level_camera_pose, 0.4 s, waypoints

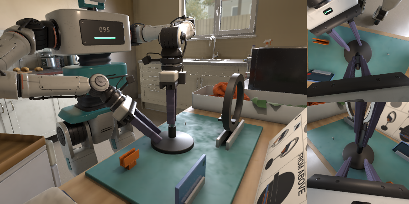R 2 297 592, 71 70 0, 1 0 -100, 50. L 53 240 591, 0 100 0, 28 0 96, 17. Base. Camera 1161, -1 29 96, 100 4 0
R500574398571570500501500400050 L513560398500600500528500596017 B500500500

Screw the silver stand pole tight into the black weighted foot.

R501575398571571501501500400050 L514560398500600500587500549000
